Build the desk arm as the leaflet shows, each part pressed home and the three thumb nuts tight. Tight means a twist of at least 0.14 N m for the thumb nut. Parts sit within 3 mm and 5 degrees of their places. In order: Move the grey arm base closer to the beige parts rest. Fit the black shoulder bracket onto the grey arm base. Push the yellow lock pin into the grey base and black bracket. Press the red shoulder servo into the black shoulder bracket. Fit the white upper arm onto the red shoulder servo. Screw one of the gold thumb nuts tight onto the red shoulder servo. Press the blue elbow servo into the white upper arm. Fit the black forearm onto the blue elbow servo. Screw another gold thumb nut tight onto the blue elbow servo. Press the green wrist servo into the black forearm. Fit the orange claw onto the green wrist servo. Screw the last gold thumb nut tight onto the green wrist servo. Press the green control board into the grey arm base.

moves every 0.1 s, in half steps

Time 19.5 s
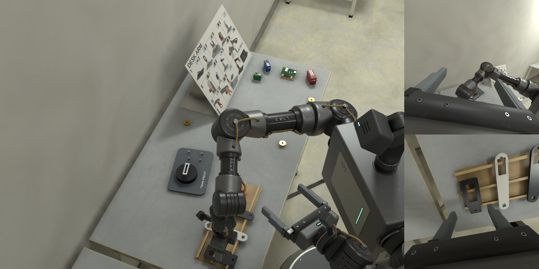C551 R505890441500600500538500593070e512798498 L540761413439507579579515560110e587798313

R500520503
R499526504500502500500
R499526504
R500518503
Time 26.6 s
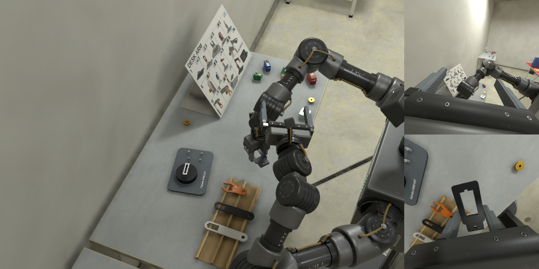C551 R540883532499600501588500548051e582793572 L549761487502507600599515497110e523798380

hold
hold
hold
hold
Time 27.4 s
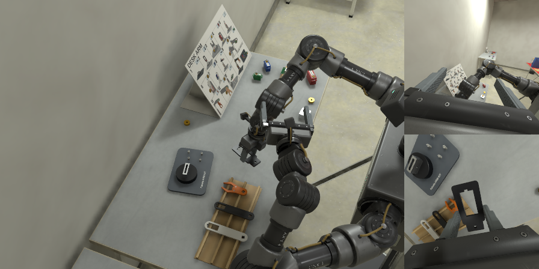C551 R530883532480598497571516569051e583794576 L549761487501507600599515498110e523798380

R409486493506438559500
R408482490510442561500
R409478488514450562500e510522527
R409476486517458565500e504526518
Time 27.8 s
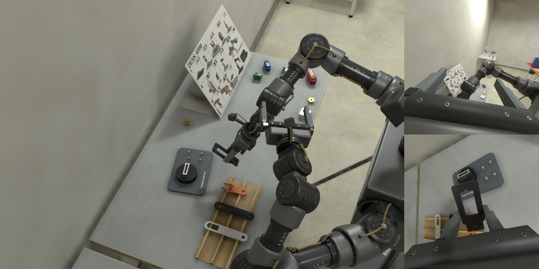C551 R508879530440579487518530594051e586797582 L549761487501507600599515498110e523798380

R407474484520468564500
R406476486521480563500
R404482489524496559500
R402492495524510555500
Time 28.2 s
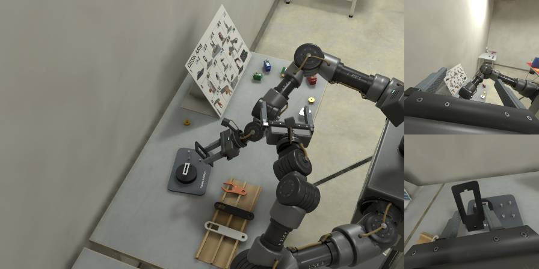C551 R487875528413548491498515599051e583807580 L549761487501507600599515498110e523798380

R409510503524522542500
R419526510523532529500
R436532513517532517500
R456532513510526507500
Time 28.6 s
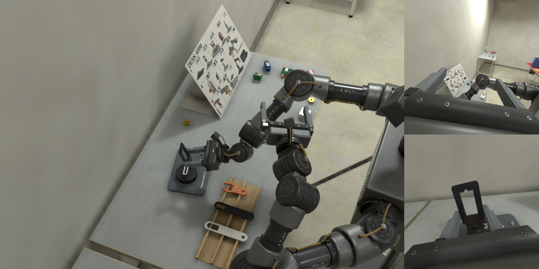C551 R472880529406532513514502599051e575821563 L549761487501507600599515498110e523798380

R480524510504514501500
R496516505
R502510501
R500506500
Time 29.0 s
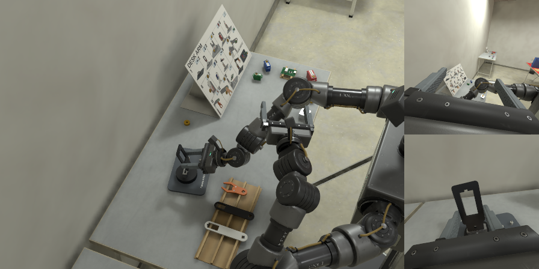C551 R469884531407531519520500598051e574826559 L549761487501507600599515497110e523798380

hold
hold
hold
hold
R499502502500500503500
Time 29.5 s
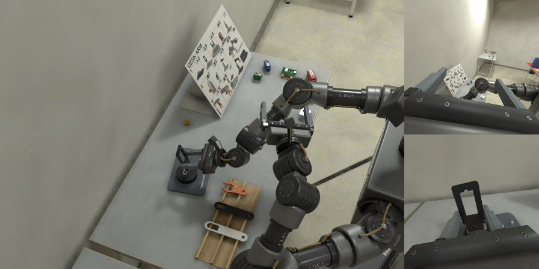C551 R469884531407531519520500598051e574826558 L549761487501507600599515498110e523798380

R494504501
R493506500500500503500
R492506501502500504500
R494506501502500504500
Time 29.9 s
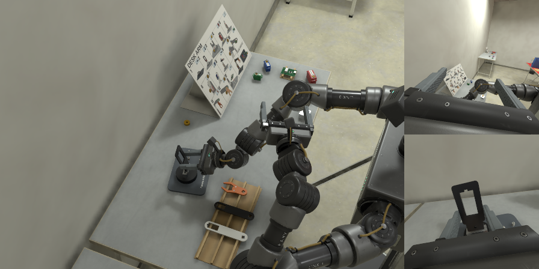C551 R468885531406529519520500598051e573828557 L549761487501507600599515498110e523798380

R500508500501500506500
R503508500501500508500
R502504501502500511500e501518498
R500502500502500514500
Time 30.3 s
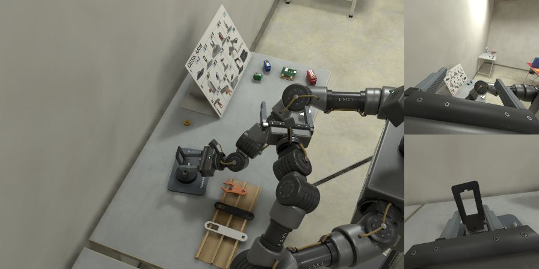C551 R468887531405523520520500598051e573830556 L549761487501507600599515498110e523798380

R502502501504500515500e502518494
R506504499504500515500
R507506500504500515500e505524496
R506506499502500514500
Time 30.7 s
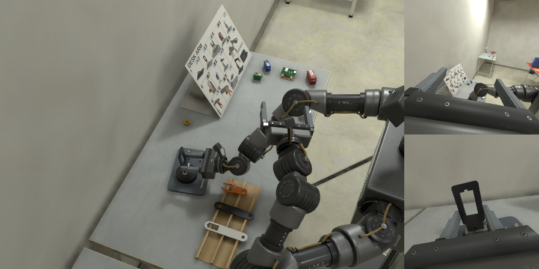C551 R468887531403512520520499598051e574835554 L549761487501507600599515498110e523798380

R507506500502500514500
R506506499502500511500e503522492
R506508499501500508500
R506508502501500508500
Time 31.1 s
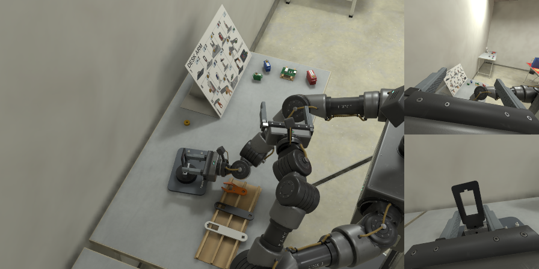C551 R470889530402503520520500598051e574839553 L549761487501507600599515498110e523798380

R506508499e504520495
R503510500
R503512500
R503512500
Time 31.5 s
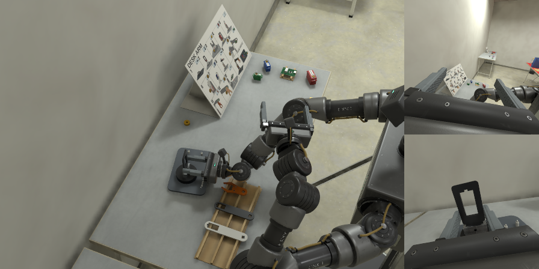C551 R470891530402500520520500598051e575843551 L549761487501507600599515498110e523798380

R503512500
R503512500
R503516500e506520502
R503520500
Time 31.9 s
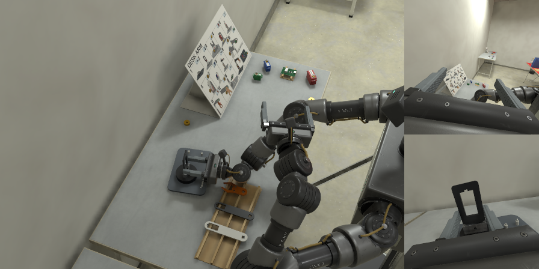C551 R470892530402499520520500598051e576845551 L549761487501507600599515498110e523798380

R502522501
R499504502500500497500
hold
R500504500
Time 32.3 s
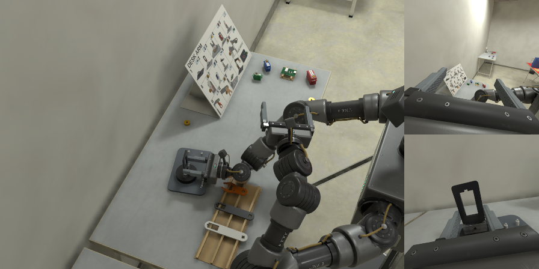C551 R470892530402499520520500598051e576845551 L549761487501507600599515498110e523798380

hold
hold
hold
R500500500500500500500
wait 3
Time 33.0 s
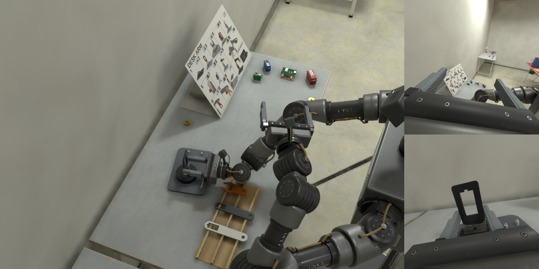C551 R470892530402499520520500598051e576845551 L549761487501507600599515498110e523798380

R500500500500500500513
hold
hold
R500500500
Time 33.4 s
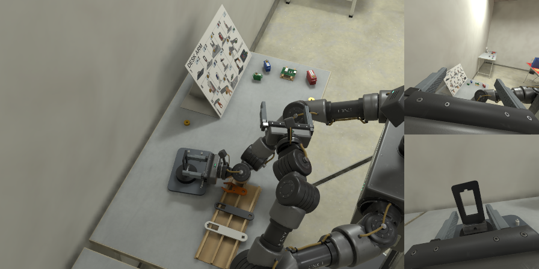C551 R470892530402499520520500598064e576846551 L549761487501507600599515498110e523798380

R506500499 L499508502498502499460
R520502497500500497500e501496516 L488534506492506497460
R537504497495498494500e506492539 L475566511486508492460
R553504502482492487500e512486571 L464592516481512489460
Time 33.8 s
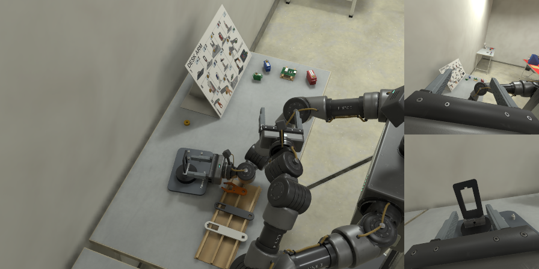C551 R476893529402503518518502598064e576845555 L545771488507514599599511492080e522803379

R570500509469484482472e531486610 L459608519477516488460
R592496520456478475500e554486643 L456612520477516488460
R608494529451476472500 L457612521478516489460
R613490538451480469500 L457612521480516490460
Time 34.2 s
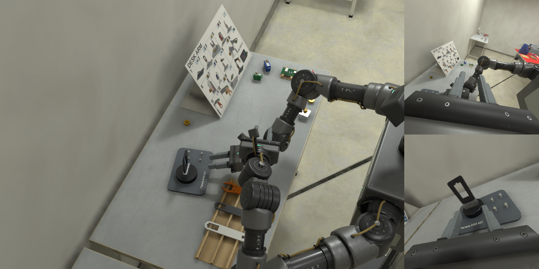C551 R497892534403525499507531595040e587840583 L535795493521529593598500479022e521815380

R609492545455484467500 L456610520481514491470
R607494551459488465500e592452614 L454610519483512493500
R605496559462490464500e592444597 L454610519482512494500
R602498564466494465500e595440584 L456608520484510495500
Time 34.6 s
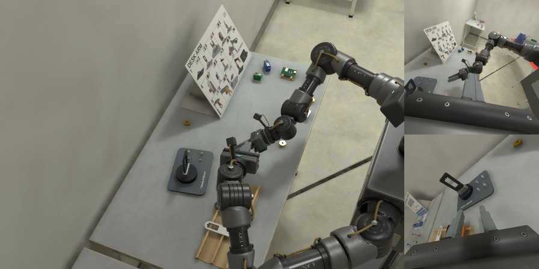C551 R517891544411543483510554583036e607831608 L526817496530538587595492470000e519824385

R599496572469498465500e596436572 L455606521485510497500
R599498578469500460500 L452612522486508499500
R594498578472504460500 L453606520487508501500
R593498583474506461500 L453608520487508501500
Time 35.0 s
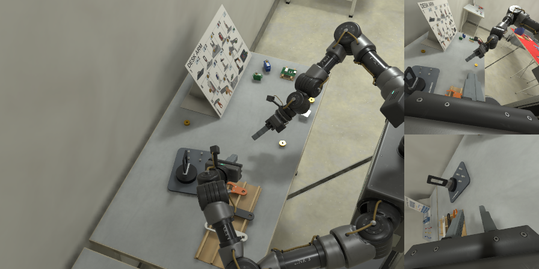C551 R541890562427561471530567567036e629819621 L515844502538547579592487464000e517830393

R589500585477508461500e595450532 L452606522488506503500
R588500589478512459500e591464524 L451608523487506508500
R587498591478516459500e590480519 L450610521489508509500
R587500591479518457500e582486513 L450608521489508509500
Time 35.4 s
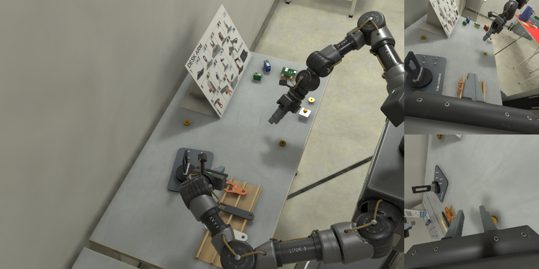C551 R560889580443575465555566551036e650812627 L504868507541555573590488459000e515832405

R585498594480520456500e567482507 L449606522489508512500
R583498593480524453500e550480502 L448606524489508515500
R585500594481528449500e534480500 L449606522490510517500
R589502592481536444500e523488499 L452602522490510517500
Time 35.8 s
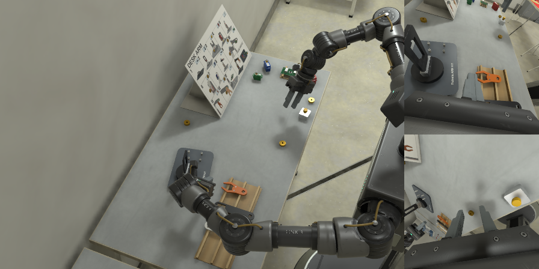C551 R579889600464585462583548529036e662808628 L493891511540565565588494452000e515832425

R587504584481542441500e506494499 L456586520493508517500e517502606
R582508565480546439500 L464570516494508515500e519506586
R568512540484546441500 L473550510496506512500e516510559
R548512513490538453500 L485536504e512516531
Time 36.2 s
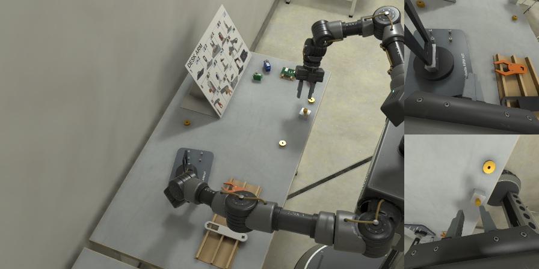C551 R594890612487590458599511494036e662807628 L487905514537570560585500448000e519833444

R528512496494526468500 L494526501499500502500e506514509
R515512493496514482500 L500522500e502512504
R504510495 L502518501e507514508
R500510497 L502530501e509522511
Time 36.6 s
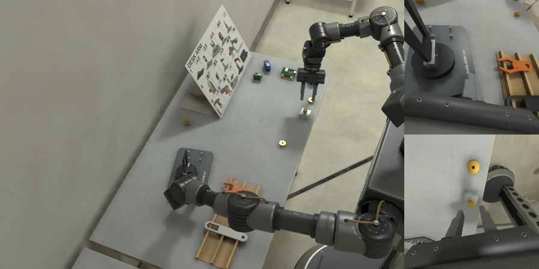C551 R597893610493590456599500485036e659807627 L486907514537570561585501448000e520835446

R498508499501500498500 L502540501
hold
hold
R492502501
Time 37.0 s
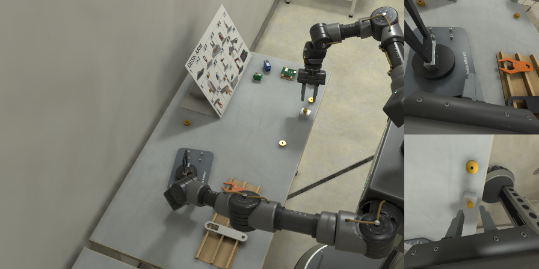C551 R598893610493590457599500485036e659808627 L486907515537569562585501447000e521837447

hold
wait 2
R490502503
R488504503
R489504502
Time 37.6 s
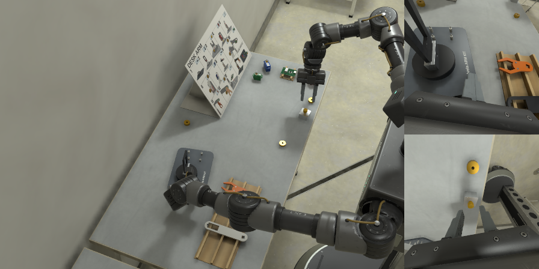C551 R597893610493590457599500485036e658808627 L486907515537569562585501447000e521837447

R490502500
R492502501
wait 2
R491508499 L501542498
R492516494 L504544498
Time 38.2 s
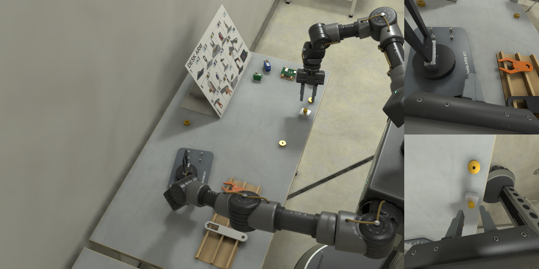C551 R597894610493590457599500485036e657808627 L486907515537569562585502447000e521837447

R489528487
R487538483503500500500 L504546498
R487540481
R489538485
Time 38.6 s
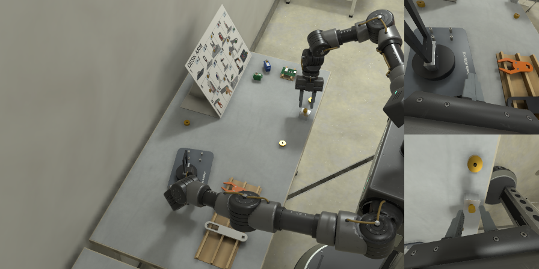C551 R596900606493590458599500485036e656811628 L486907515537569562585502447000e521837447

R490528490
R492518494
hold
hold
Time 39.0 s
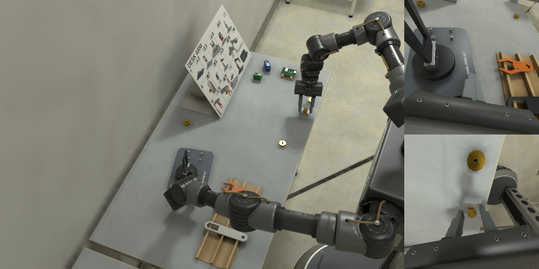C551 R596904604493590458599500485036e655813628 L486907515537569563585502447000e521837447

R493504502
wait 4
R492504501
hold
hold
R493504502501500498464
hold
hold
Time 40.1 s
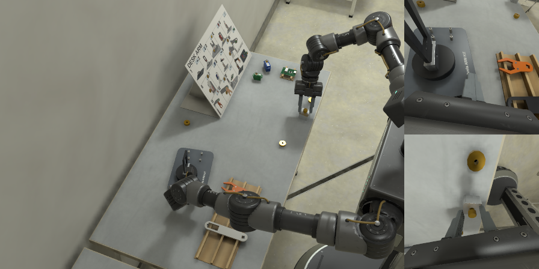C551 R596904605493591459599500485033e655813628 L486907515537569563585502447000e521837447

R492504501498500499500
hold
hold
hold
hold
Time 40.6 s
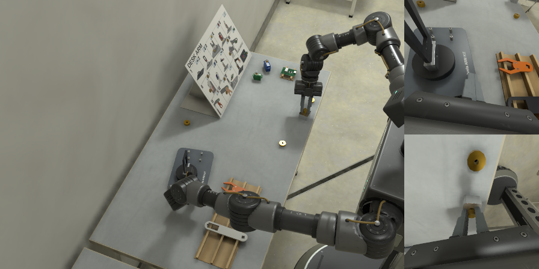C551 R595904605493591458599500485016e655813628 L486907515537569562585502447000e521837447

R494494501
R494480501
R493464502
R488454499502498501500
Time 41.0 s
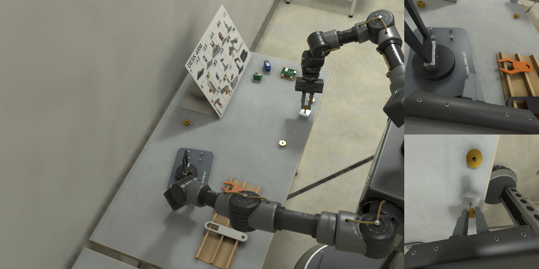C551 R596898605493591458599501485016e656811628 L486907515537569562585502447000e521837447

R479458487503482512500
R467468474507464525500
R444478452512452534500e491480499
R422484431518446540500
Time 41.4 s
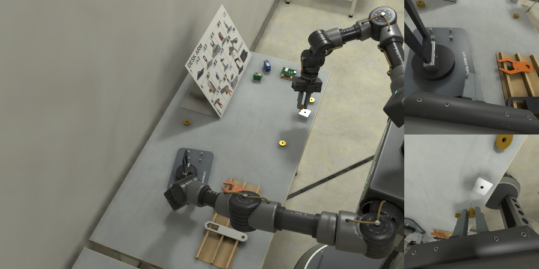C551 R588891597485592463597521514016e656807627 L487907515537569562585502447000e521837447

R409490421521448540500
R407500420522456538500
R406508422521464535500 L502546497
R405512420521468533500e413498476
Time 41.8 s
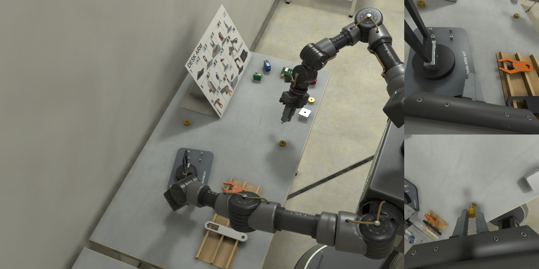C551 R569890579471591471578540548016e643806625 L486907514537569562585502447000e521837447

R404516425523472529500
R401518425526474529500
R401520428526478529500
R399520428528480530500
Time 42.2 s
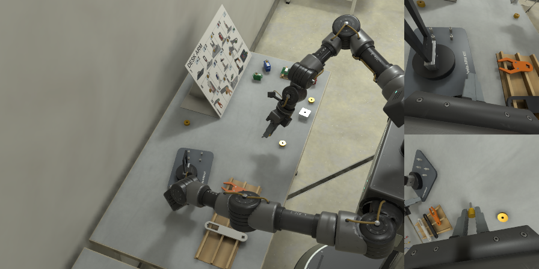C551 R549893563456588482557543570016e621807617 L486907514537569563585502447000e521837447

R399522431528482530500e403514439
R396520432530482530500 L504546498
R394522435530484530500
R393522437530486530500
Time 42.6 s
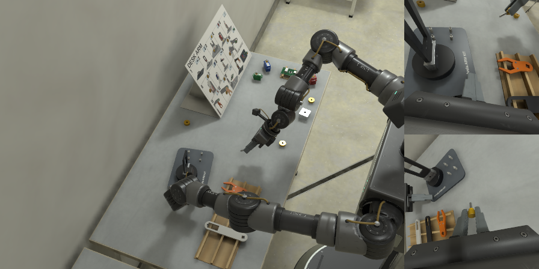C551 R530896550441580493539537584016e600811602 L486907514537569563585502447000e520837447

R392522441532490531500
R391520443534492532500e425532403
R390520447535492530500e433530399
R388520450535494530500e438534395
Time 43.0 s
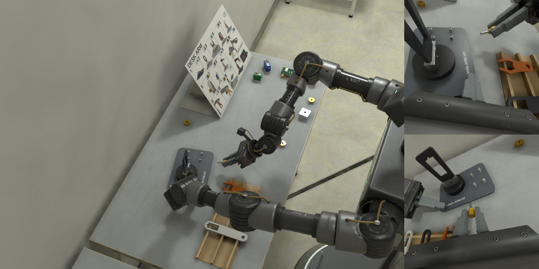C551 R505899535422563507524519595016e583818582 L486907515537569563585502447000e521837447

R392518458533496529500
R399516466530498527500
R417514474523500522500
R437512484518500516500e485532439
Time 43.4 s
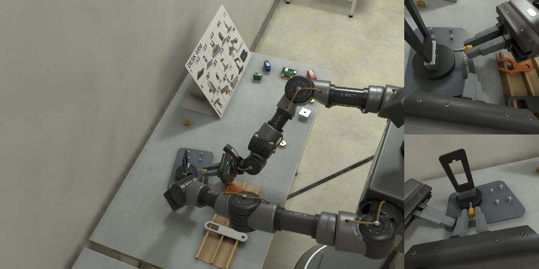C551 R486901528412545517520503598016e574826562 L486907514537569563585502447000e521837447

R459510495511500508500e496528472
R473506503e500518493
R482508507
R485508507
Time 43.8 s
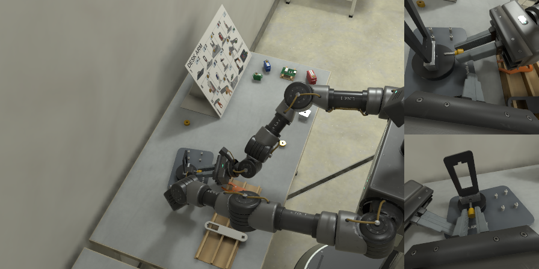C551 R482901528411542519521500598016e574830558 L486907515537569562585502447000e521837447

hold
hold
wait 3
R493510502
R493512502
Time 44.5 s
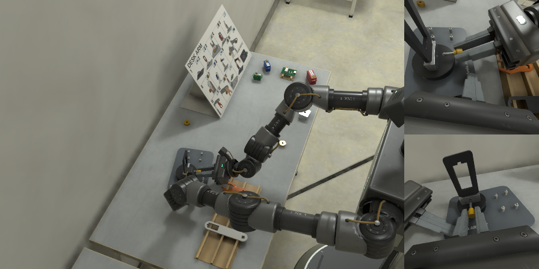C551 R482902528411542519521500598016e574830558 L486907515537569563585502447000e521837447

hold
hold
hold
R489506502
R482506504
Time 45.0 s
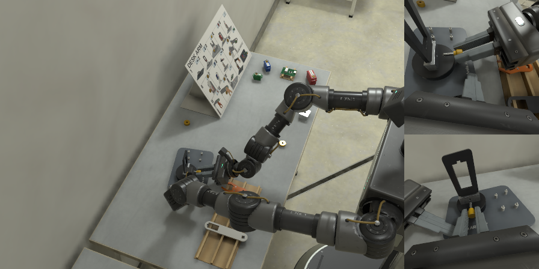C551 R482902528411542519521500598016e574830557 L486907515537569562585502447000e521837447

R479508505500498497500
R479508505e502510501
R482506504e504514508
R486508505e504512508
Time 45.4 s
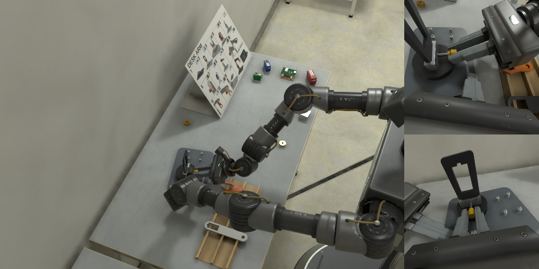C551 R479902529412543518520500598016e574832558 L486907515537569563585502447000e521837447

hold
R490508503
hold
hold
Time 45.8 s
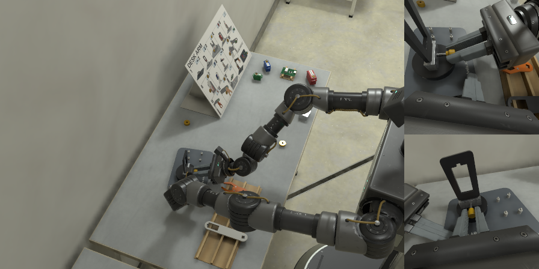C551 R478902529411543518520500598016e574833558 L486907514537569563585502447000e521837447

R488508503
R482508504498502499500
R476508505
R472508507
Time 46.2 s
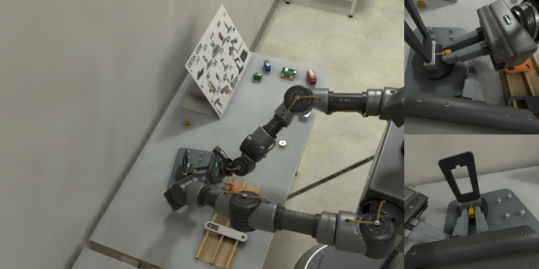C551 R476902529412543519521500598016e574834556 L486907514537569562585502447000e521837447

R472508507500500497500
R475508507
R481508506
R480508507
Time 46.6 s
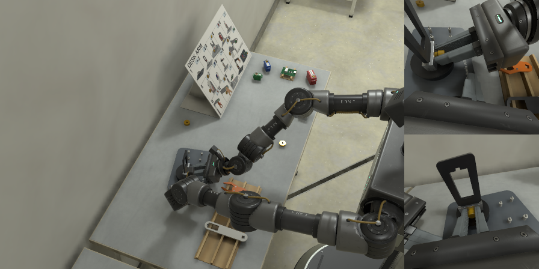C551 R474902530412544518520500598016e574835554 L487907514537569562585502447000e521837447

R482508507
R485508507
R489508505
R492508504
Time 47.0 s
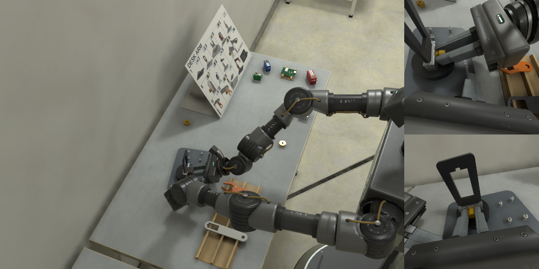C551 R474902530412544518520500598016e574834555 L486907514537569562585502447000e521837447

R495508504
hold
hold
R493508502500500500514
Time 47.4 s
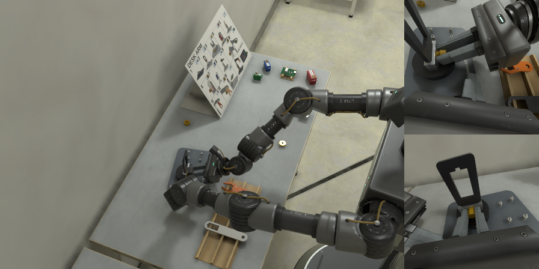C551 R474902530412543518520500598016e574834555 L486907514537569563585502447000e521837447

hold
hold
hold
hold
hold
